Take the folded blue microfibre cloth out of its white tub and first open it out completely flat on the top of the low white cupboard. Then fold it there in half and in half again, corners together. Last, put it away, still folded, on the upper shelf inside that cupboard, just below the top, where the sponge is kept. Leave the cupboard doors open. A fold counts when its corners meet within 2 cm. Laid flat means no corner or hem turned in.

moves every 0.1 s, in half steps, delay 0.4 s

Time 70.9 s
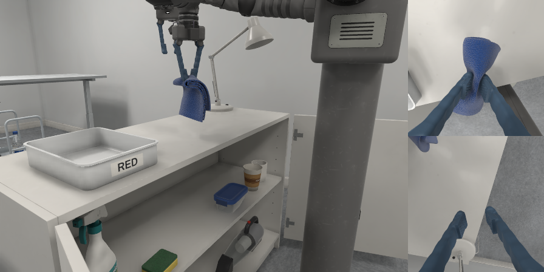C515 R466494549500600500402500520034e546444567 L492519492500600499584501554010e479462410

L546580523502462499500e515542528
L497596470502476499500e494564467
L461602430e480576420
L444598412
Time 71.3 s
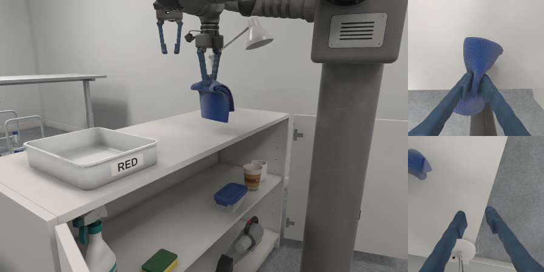C515 R466494550500600500402500520034e546444567 L509525507500600499567501575010e484462428

L439588410
L440580412
L441576416
L444570421
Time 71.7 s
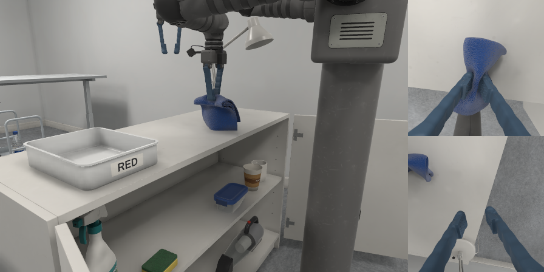C515 R466494550500600500402500520034e546444567 L507540501500600500559500581010e483472421

L450564427
L456554435e505538429
L462546446499498503500
L471534459
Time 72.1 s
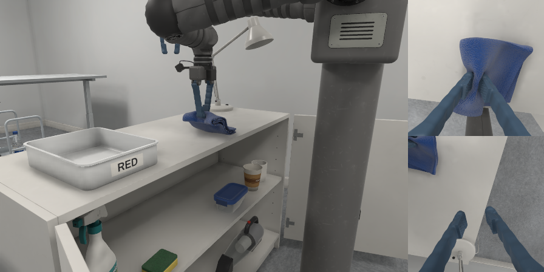C515 R466494549500600500402500520034e547444567 L497552488501600500559500581010e481480406

L482522475
L491510487
hold
hold
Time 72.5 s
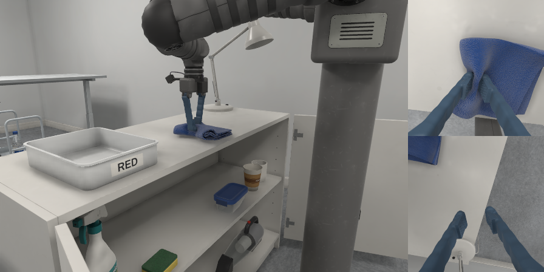C515 R466494549500600500402500520034e547444567 L491560479500600500559500581010e482485397

hold
hold
L500500500500500500526
hold
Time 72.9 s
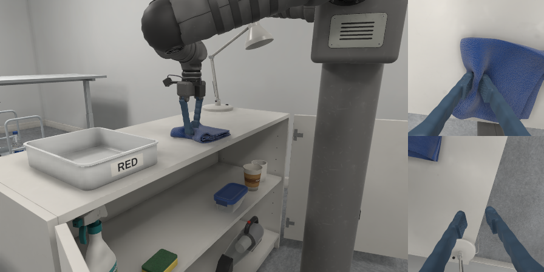C515 R466494550500600500402500520034e546444567 L490561477499600500558500581010e482486395

hold
hold
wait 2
L501494502500500500514
L503484505
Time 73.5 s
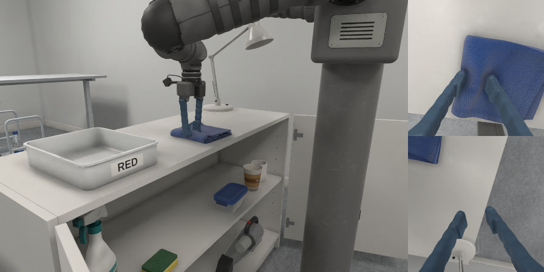C515 R466494549500600500402500520034e546444567 L490561477500600500558500581036e482486395

L510462515
L525438530
L541422548500500500496
L561422567
L569434574499500498494
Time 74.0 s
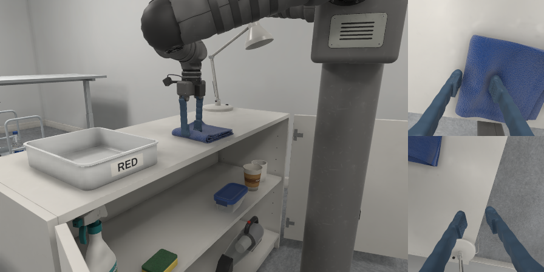C515 R466494549500600500402500520034e546444567 L490560478499600500558500581050e482485395

L566450569
L551464552e506480562
Le505492536
hold
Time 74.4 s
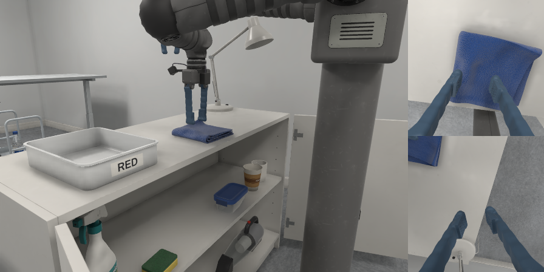C515 R466494549500600500402500520034e546444567 L497549485499600500558500581050e480476405

hold
hold
hold
hold
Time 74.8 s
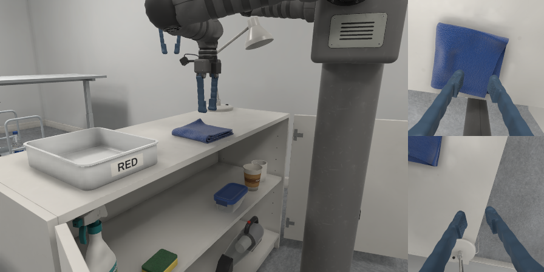C515 R466494549500600500402500520034e546444567 L504543493500600500558500581044e481474413

L500500500
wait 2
L500518516500504500500
L499538532500506500500
L499564553500510500500
L497580563501512502500
L497580558501512502500
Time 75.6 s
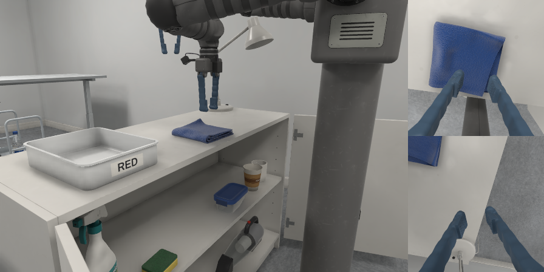C515 R466494549500600500402500520034e546444567 L504543493500600500558500581044e481474414

L498570547
L498556530
L500544516
L501530506503502501500
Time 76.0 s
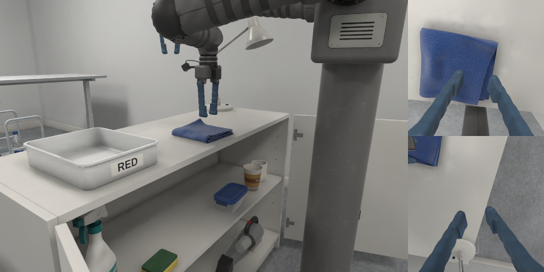C515 R466494550500600500402500520034e546444567 L504552501500600499562500578044e485482421

hold
hold
hold
hold
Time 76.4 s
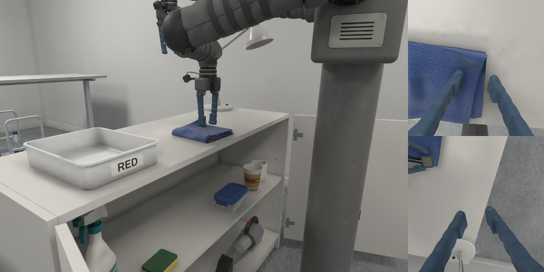C515 R466494550500600500402500520034e546444567 L504561505500600499565501576044e488487424

L501504502499500498460
L501504502499500498460
L501504502500500500460
L500504500502500499500
L502504499502500499490
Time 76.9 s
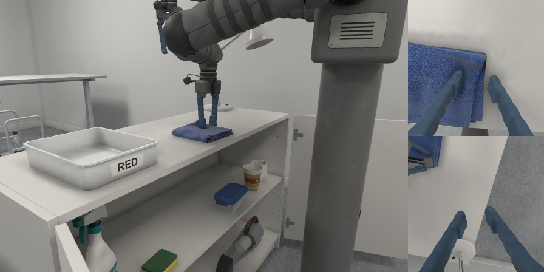C515 R466494549500600500402500520034e546444567 L504562506499600500565500576044e488487424

L502502499502500499495
L497488495
L490466485
L481444476
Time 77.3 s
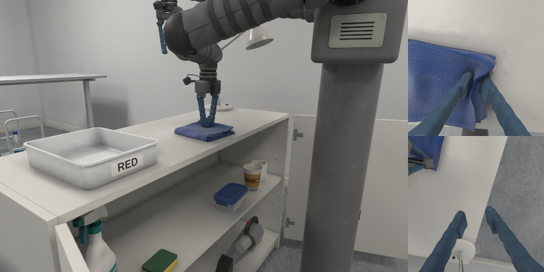C515 R466494550500600500402500520034e546444567 L504562506499600500565501576006e488487424

L476432472e477460469
L478438476
L484460483
hold
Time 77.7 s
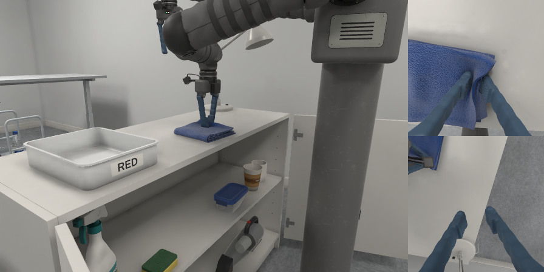C515 R466494550500600500402500520034e546444567 L504561505500600500565500576008e487486424

hold
hold
hold
hold
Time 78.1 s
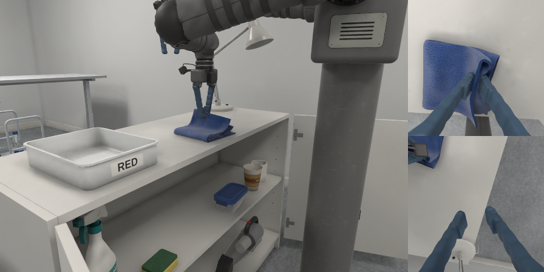C515 R466494549500600500402500520034e546444567 L500551501500600501565500576005e484480419

hold
hold
hold
hold
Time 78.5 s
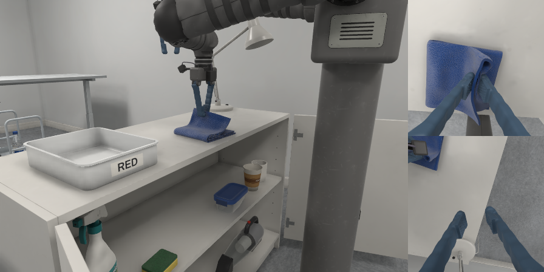C515 R466494550500600500402500520034e546444567 L500551501500600500565500576005e484480419

hold
hold
hold
hold
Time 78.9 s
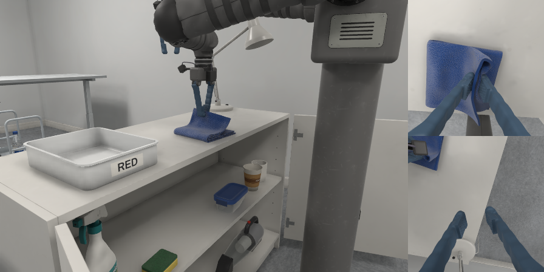C515 R466494550500600500402500520034e546444567 L500551501500600500565500576005e484480419

hold
hold
hold
hold
hold
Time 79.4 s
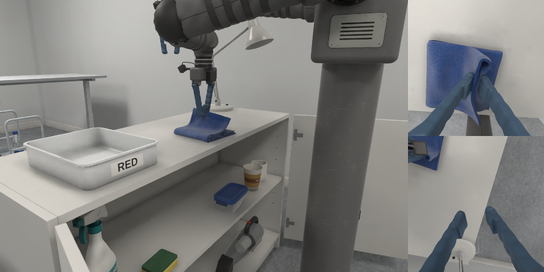C515 R466494549500600500402500520034e546444567 L500551501500600500565500576005e484480419

hold
hold
hold
hold
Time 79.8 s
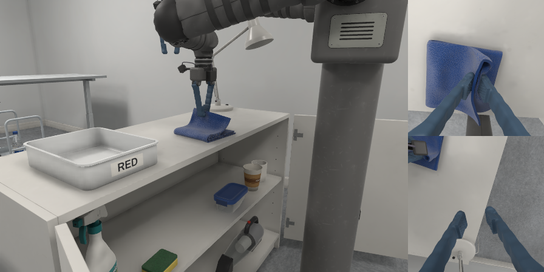C515 R466494550500600500402500520034e546444567 L500551501500600500565500576005e484480419

hold
hold
hold
hold
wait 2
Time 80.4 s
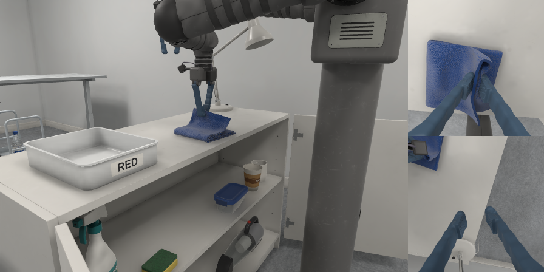C515 R466494550500600500402500520034e546444567 L500551501500600500565500576005e484480419

hold
hold
hold
hold
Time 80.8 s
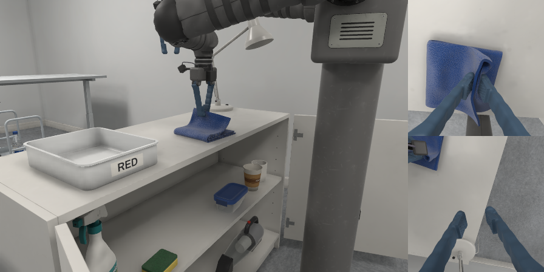C515 R466494550500600500402500520034e546444567 L500551501500600500565500576005e484480419

hold
hold
hold
hold
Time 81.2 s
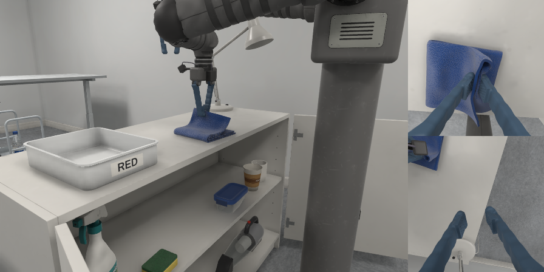C515 R466494550500600500402500520034e546444567 L500551501500600500565500576005e484480419

hold
hold
L486480482
L470460464
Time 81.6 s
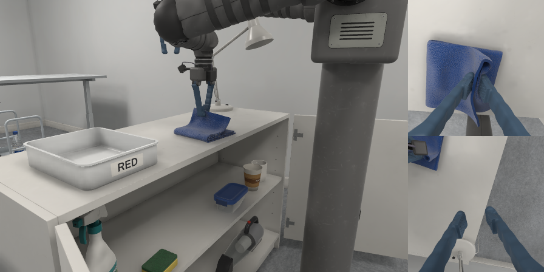C515 R466494550500600500402500520034e546444567 L500551501500600500565500576005e484480419

L450434440
L437420425
L426418412
L419428403e480456399
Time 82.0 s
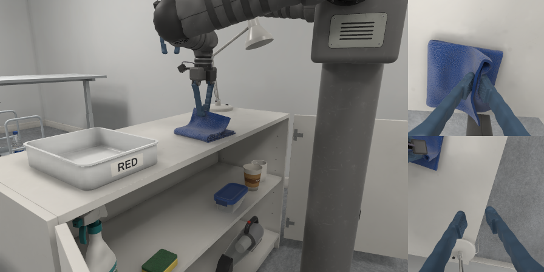C515 R466494550500600500402500520034e546444567 L498549499499600501565500576005e483479417

L412460395
L409496390
L411536393
L417566399
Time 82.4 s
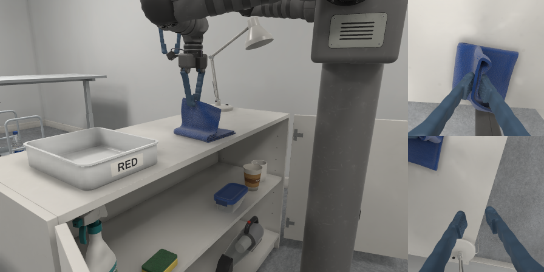C515 R466494550500600500402500520034e547444567 L488537487499600501565499576005e479470403

L423584407
L430590415
L442586429
L455580445
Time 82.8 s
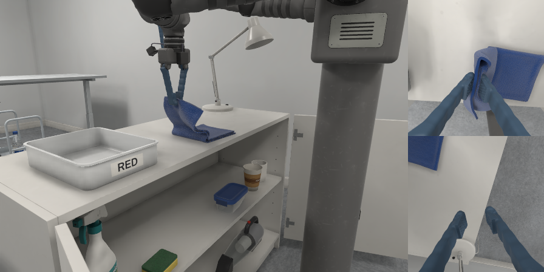C515 R466494549500600500402500520034e547444567 L474539471500600501565499576005e479472387

L464574458
L470568466498500501526e517544482
L476552472e515534485
L480530475500500500529
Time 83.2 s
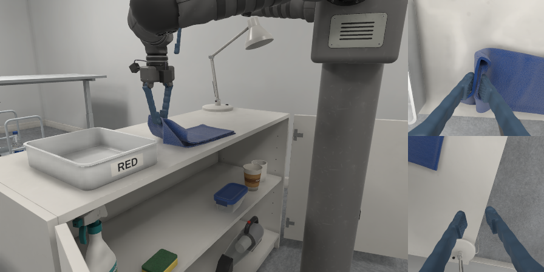C515 R466494549500600500402500520034e547444567 L464552459500600500565499576005e482480378

L476506472
L471482468
L476452472
L486424482
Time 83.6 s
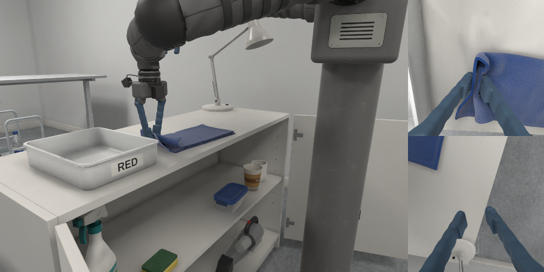C515 R466494550500600500402500520034e546444567 L461560455500600500565500576015e483485376

L498412496
L504414503
L505440504
hold
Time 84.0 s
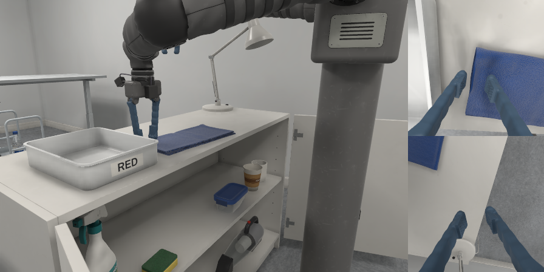C515 R466494549500600500402500520034e546444567 L457556450500600500565500576034e484483372

L501486502
hold
hold
hold
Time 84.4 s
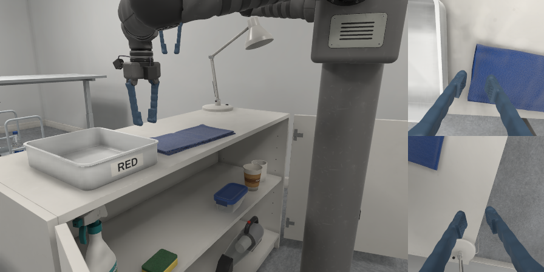C515 R466494550500600500402500520034e546444567 L457545451500600500565500576034e482477371

hold
Re502488499
Re504472498
Re506454494
Re508444494
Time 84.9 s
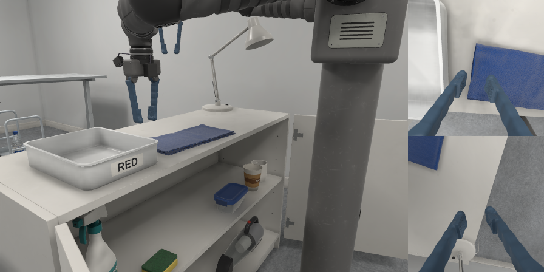C515 R466494549500600500402500520034e546444567 L457544451500600500565500576034e482476371

Re508440489
Re509438486
Re507438483
Re507438478
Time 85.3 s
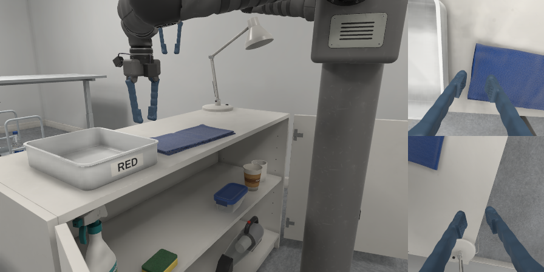C515 R466495549500600500402500520034e547439566 L457544451500600500565500576034e482476371

Re505440475
hold
hold
hold
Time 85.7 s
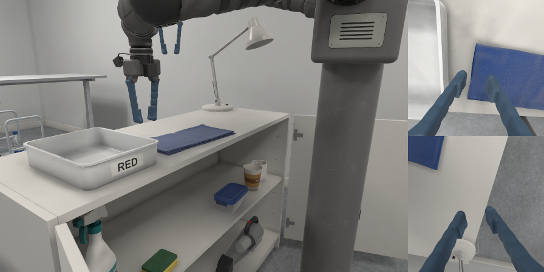C515 R466495549500600500402500520034e548429564 L457544451500600500565500576034e482476371

hold
hold
R517516482500504500500 L509502495500518500500
R537534462500510500500 L518504491500536500500
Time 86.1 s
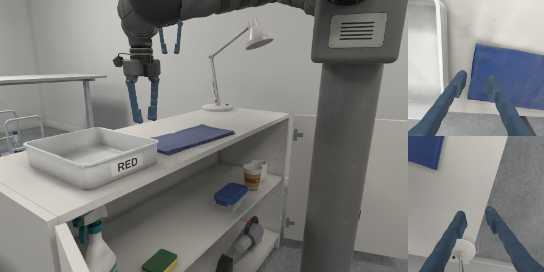C515 R466494550500600500402500521034e548424561 L457544451500600500565500576034e482476371

R560554439500516500500 L533504485500562500500
R577568423500520500500 L540504481500578500500
R589576412500522500500 L545506478500590500500
R593582407500522500500 L549508476500594500500
R595582406500522500500 L549508476500596500500
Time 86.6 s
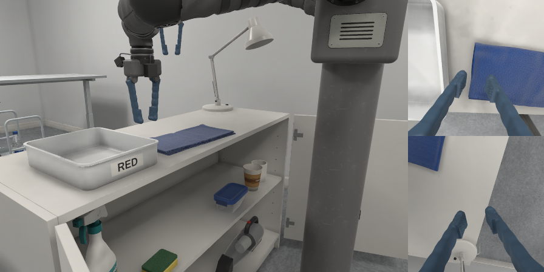C515 R469497547500600500403500523034e551425564 L459545450500600500572500569034e483477370

R595584406497524499500 L549506476500596500500
R594582405497524499500 L549506476500598500500
R595584406497524499500 L548506475500598500500
R595584406499524498500 L549506476500596500500e519524472
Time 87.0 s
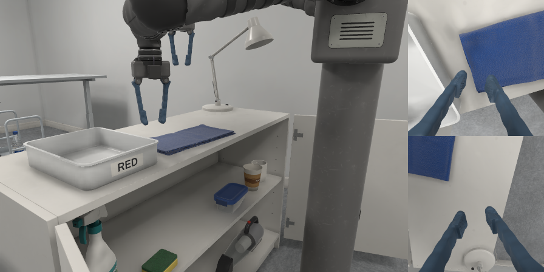C515 R482509533500600501406499534034e555427570 L465545447500600500596500529034e485480365

R595582406499524498500e478536493 L547506477500594500500
R594582405499524498500e473538487 L542506480500584500500
R594582405497524499500e467544481 L534506484499568498500
R595584406498524501500 L523504488499546498500
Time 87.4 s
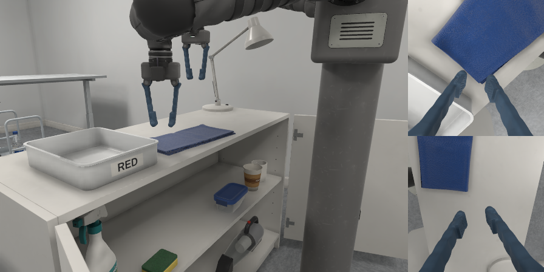C515 R496522519500600501411499545034e555433572 L473546443500600500598500478034e487482360

R593582407498524501500 L512502493
R583574417498520501500
R570560431497518499500
R546540455
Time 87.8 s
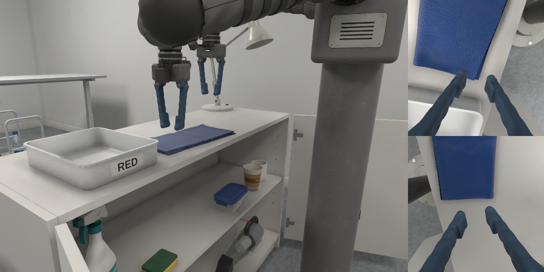C515 R508533506500600501416500555034e552437570 L478547441500600501581501442034e489485357

R525520475
hold
R503502496
R502500499500500500500
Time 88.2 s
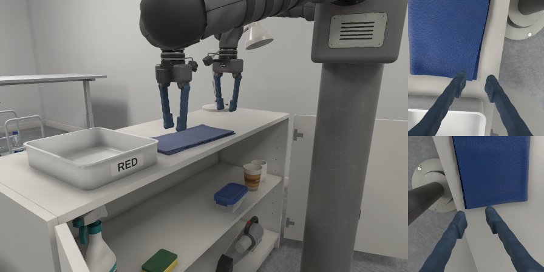C515 R523546492500600500424500565034e544447565 L480547440501600500575500433034e490485357

R500500500
R498504501 L500504500
R494528501 L494528497
R488554499 L488554495500498500500
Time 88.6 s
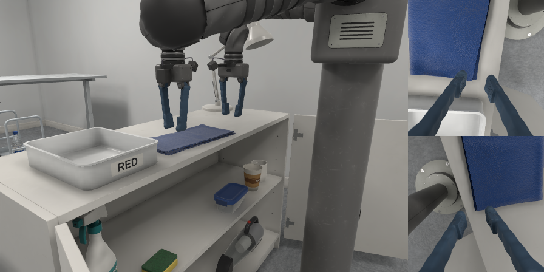C515 R525547490500600500425500566034e544448564 L480547440501600500575500433034e490485357

R486574499 L485574492
R486580499500498500500 L485580492
R490570498 L489570492
R495558498 L493558495
R497536499 L496536497
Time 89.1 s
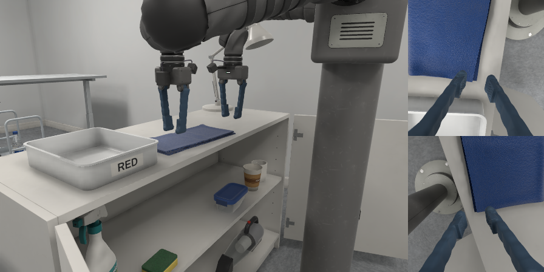C515 R524552490500600500425500566034e543452563 L479552439501600500575499434034e491488357

R498520501
hold
L500506500
hold
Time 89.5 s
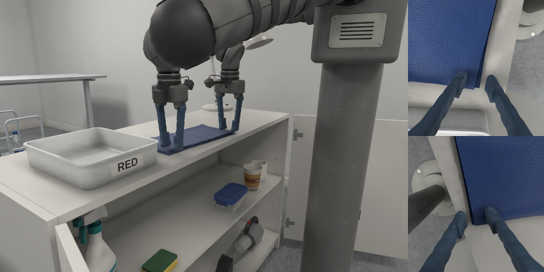C515 R522561490501600500425501566034e541458562 L477562438501600500575499434034e493493357

hold
R500504500500500500466 L502506499500500500466
hold
hold
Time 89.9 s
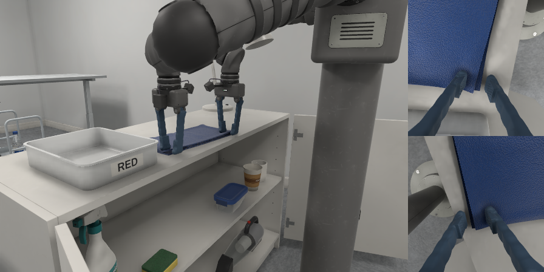C515 R522563490500600500425500566034e541459561 L477563438500600500575500434034e493494356

hold
hold
hold
hold
hold
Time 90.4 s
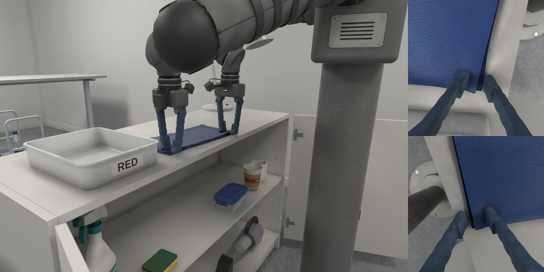C515 R522563490499600500425499566013e541459561 L477564438500600501575501434008e494494356

R499494503 L498494501
R494480506 L494480506
R488460511 L488460511
R482442517 L482440517
R480434518 L478432518
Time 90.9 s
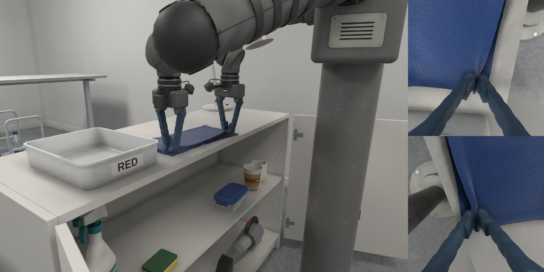C515 R522564490500600500424500566004e541459561 L477564438500600501575500434002e494494356

R482438517 L480438518
R486454512 L486454512
R490472507
hold
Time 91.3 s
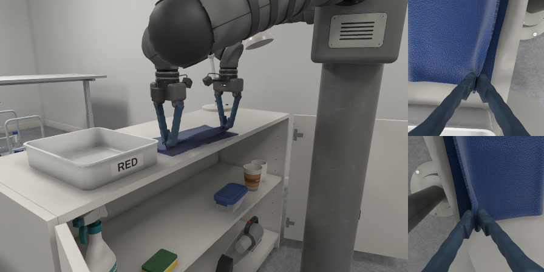C515 R520558491500600500424500566004e542456563 L475558440500600501575500434002e492492357

L498496501
hold
hold
hold
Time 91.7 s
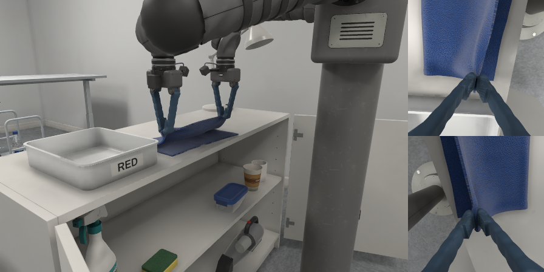C515 R518551493500600500424500566004e544450565 L473551442500600500575500434002e489487360

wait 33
R483482516 L482482514501500502500
R465462532 L464460530502500504500
R441436552 L440434553503500505500
R427420564499502498500 L425418567506500506500
R415412575 L412412577506500508500e467466574
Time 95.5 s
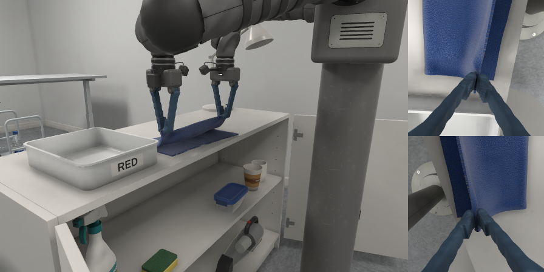C515 R518550494500600500424500565004e544450565 L473550442500600500575500434002e489487360

R409416580 L405414582507500510500
R401438587 L398436589509502513500
R397468591 L394468595510502515500
R395510592 L393510593513500516500
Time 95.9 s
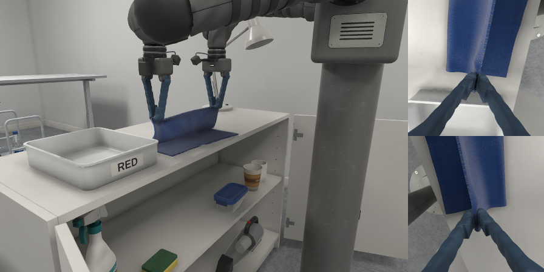C515 R508540502500600500425500566004e548443568 L463540451498600503575503434002e484482369

R399546590 L395546592513500516500
R405574585 L401576587513500516500
R409590580 L407592581513500516500
R420594572 L416596572511500517500
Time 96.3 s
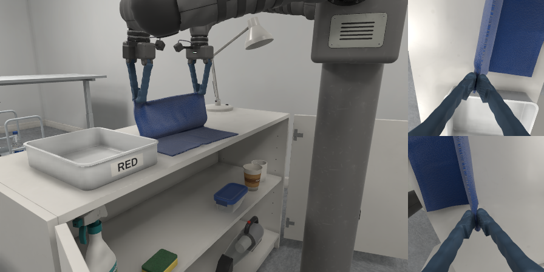C515 R492533516501600499425501566004e550439569 L447532465492599507574511434002e481480383

R431592562 L428594561509500513500
R447586549 L442586549
R457580539502500504510 L456580537504500507510
R467574531502500504503 L465574528503500505504
